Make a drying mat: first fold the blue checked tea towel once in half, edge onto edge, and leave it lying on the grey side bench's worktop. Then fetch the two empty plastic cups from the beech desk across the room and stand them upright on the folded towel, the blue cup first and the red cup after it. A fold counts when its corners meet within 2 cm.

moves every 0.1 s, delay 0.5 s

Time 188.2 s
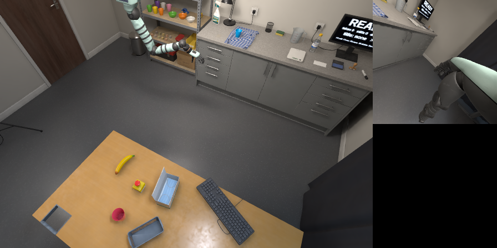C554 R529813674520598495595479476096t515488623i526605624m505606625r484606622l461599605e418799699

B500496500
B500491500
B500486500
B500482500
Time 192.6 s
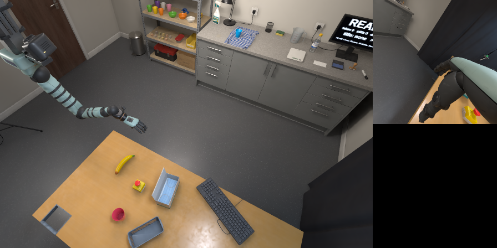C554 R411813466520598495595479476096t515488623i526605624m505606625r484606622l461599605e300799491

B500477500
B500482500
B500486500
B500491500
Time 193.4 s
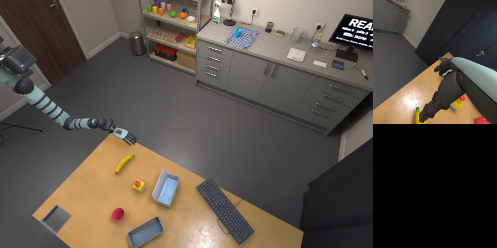C554 R397813442520598495595479476096t515488623i526605624m505606625r484606622l461599605e286799467

B510476499
B513469500
B515463500
B517456500
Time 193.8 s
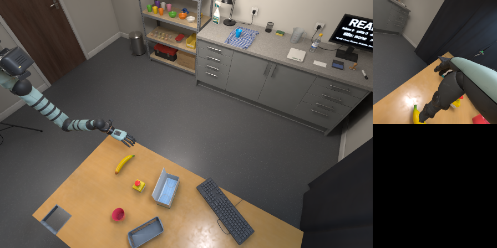C554 R396813440520598495595479476096t515488623i526605624m505606625r484606622l461599605e285799464

B520450500
B522446500
B523443499
B524440499
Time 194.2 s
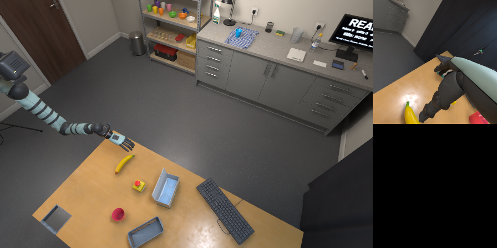C554 R395813429520598495595479475096t515488623i526605624m505606625r484606622l461599605e283799454

B525437500
B526436500
B526436500
B525437500
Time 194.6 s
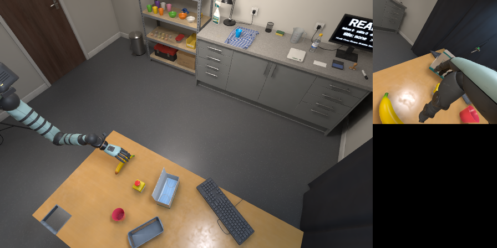C554 R392813406520598495595479475096t515488623i526605624m505606625r484606622l461599605e280799431

B525438499
B524441499
B522445500
B520450500
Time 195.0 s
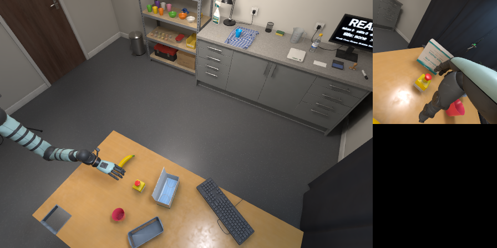C554 R387813376520598495595479475096t515488623i526605624m505606625r484606622l461599605e276799401

B518454500
B516460500
B514473500
B511490499
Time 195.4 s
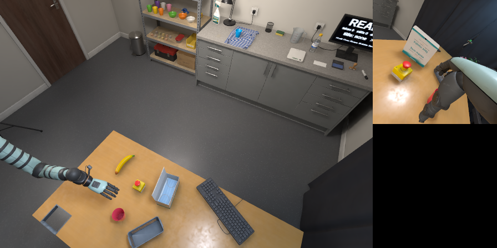C554 R383813346520598495595479475096t515488623i526605624m505606625r484606622l461599605e272799372

B507501500
B504502500
hold
hold
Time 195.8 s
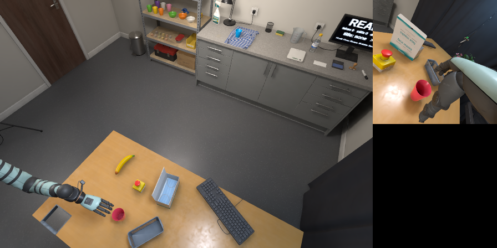C554 R380813324520598495595479475096t515488623i526605624m505606625r484606622l461599605e269799350

hold
hold
R501501500
R506507500501500503500
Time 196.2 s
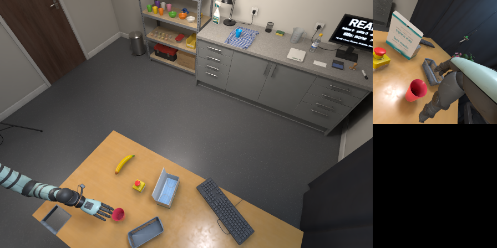C554 R382813321520598495595479475096t515488623i526605624m505606625r484606622l461599605e271799346

R514514499501499506500
R524522499502499509500
R528530499503499511500
R526535499503499510500
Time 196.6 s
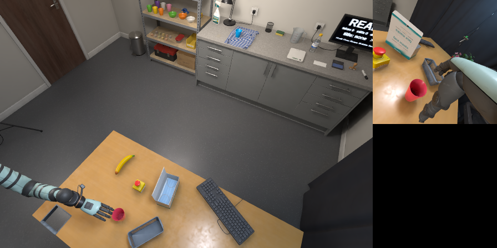C554 R382813321520598495595479475096t515488623i526605624m505606625r484606622l461599605e271799346

R518537499502500507500
R509537500501500504500
R503533501
R500527500
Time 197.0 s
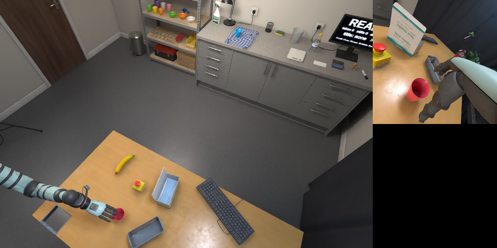C554 R388819320511599497596488476096t515488623i526605624m505606625r484606622l461599605e278795345

R499521500
R500511500
hold
R500500500
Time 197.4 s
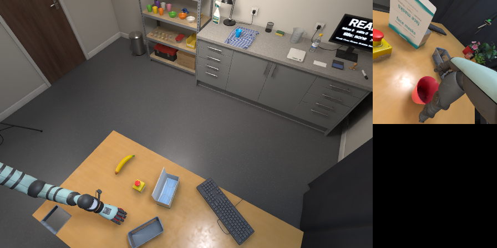C554 R396835320500600500597501476096t515488623i526605624m505606625r484606622l461599605e289789342

hold
Rt500502501i499495501m500498500r500498500l501497501
Rt500505501i499491501m500495500r500495500l501494503
Rt500508501i499489501m500492500r501492500l502493503
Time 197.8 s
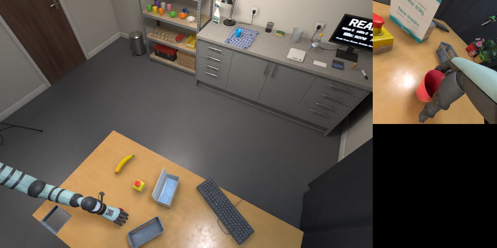C554 R396844320500600500597501476096t515488623i526605624m505606625r484606622l461599605e289789343

Rt499510501i499490500m500490500r501490499l501495502
Rt499510500i499490500m500489500r501490499
Rt500510500i500496500m500489500r501490500l501496501
Rt500510500i500496500m500490500r501494500l501495500
Rt500505500i500496500m500495500r501494500l501496500
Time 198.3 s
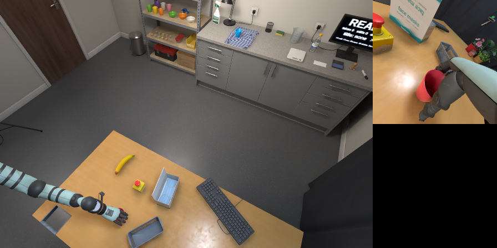C554 R396844320500600500597500476096t516490624i525600625m505604625r484604622l462594607e288789343

Rt500501500i500499500m500500499r501494500l501497500
Rt500506500i500499500m500499500
hold
Ri500497500m500497500r500498500l500499500
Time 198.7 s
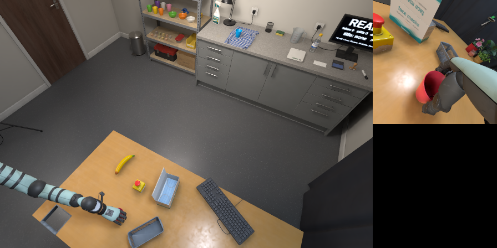C554 R396844320500600500597500476071t515503624i524588626m505591625r485591621l463588609e288789343

Ri500496500m500496500l500499500
hold
hold
R500491500
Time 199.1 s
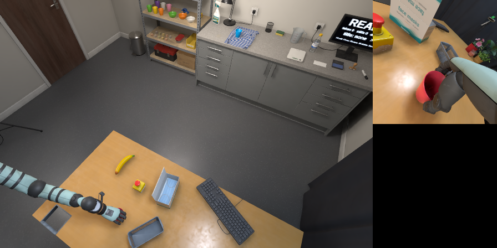C554 R396844320500600500597500476067t515505624i524587625m505588625r486584622l464583610e288789343

R500480500
R501468500
R501460500
R501456500
R500457501
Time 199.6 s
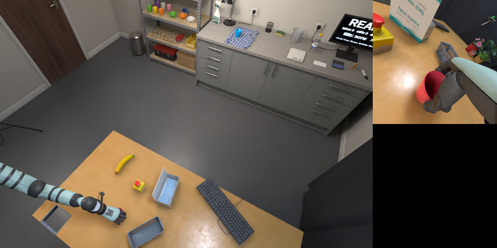C554 R396844320500600500597500476066t515506624i524587625m505588625r486582622l465582610e288789343

R500466501
R500478500
R500490500
hold
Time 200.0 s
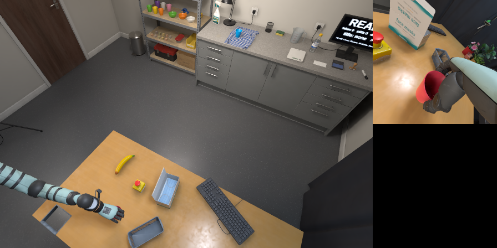C554 R396829320500600500597500476066t515506624i524587625m505588625r486582622l465582610e289789343

hold
hold
B500501500
B497505500
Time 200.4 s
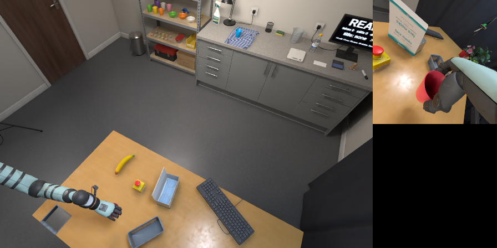C554 R396816321500600500597500476066t515506624i524587625m505588625r486582622l465582610e291787342

Rt501506500 B492512500
R500500501 B486521500
B480530500
B475538500
B472544500
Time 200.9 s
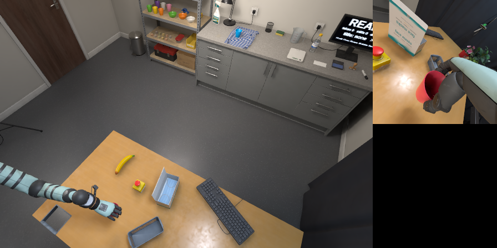C554 R396816321500600500597500476066t515506624i524587625m505588625r486582622l465582610e292787342

B469549500
B466552500
B464554501
B464555501
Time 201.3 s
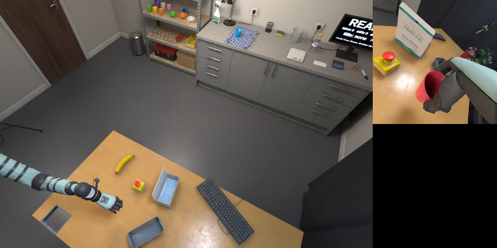C554 R395816333500600500597500476066t515506624i524587625m505588625r486582622l465582610e291787352

B465554500
B466552500
B468548500
B472543500
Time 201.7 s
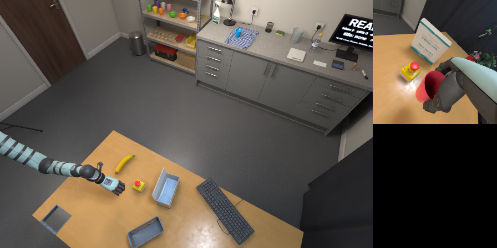C554 R394816360500600500597500476066t515506624i524587625m505588625r486582622l465582610e290787377

B476537500
B481530500
B486522500
B491513500
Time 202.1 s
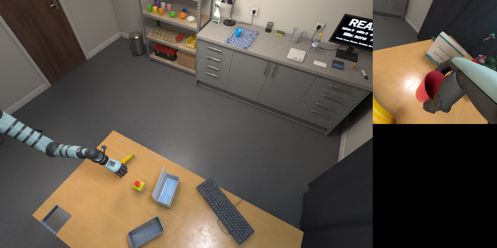C554 R392816388500600500597500476066t515506624i524587625m505588625r486582622l465582610e288787406

hold
B500502500
B501505500
B500511500
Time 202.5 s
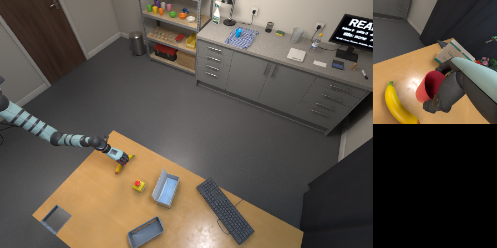C554 R391816407500600500597500476066t515506624i524587625m505588625r486582622l465582610e287787426

B500515500
B500519500
B500522500
B500526500
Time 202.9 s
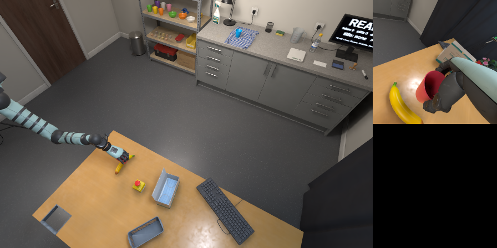C554 R391816409500600500597500476066t515506624i524587625m505588625r486582622l465582610e287787431

B500530499
B500534499
B500537500
B500540500
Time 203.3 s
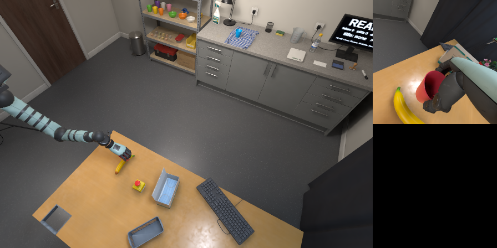C554 R395816415500600500597500476066t515506624i524587625m505588625r486582622l465582610e290787436

B500543499
B500547499
B500550500
B500553500
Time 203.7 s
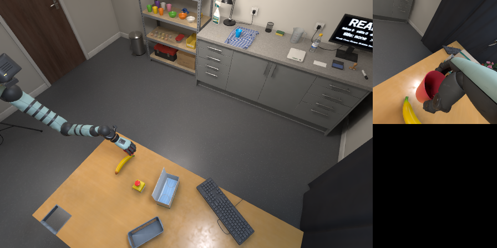C554 R401816427500600500597500476066t515506624i524587625m505588625r486582622l465582610e296787447

B500555499
B500558499
B500560499
B500563499
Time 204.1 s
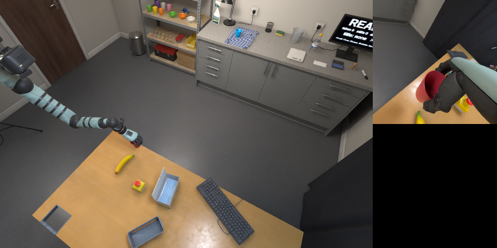C554 R411816444500600500597500476066t515506624i524587625m505588625r486582622l465582610e306787463

B500565499
B500567499
B500568500
B500570500
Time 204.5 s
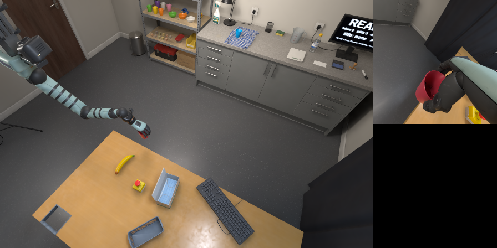C554 R424816466500600500597500476066t515506624i524587625m505588625r486582622l465582610e318787485

B500571499
B500572499
Rt499506500 B500573499
B500574499
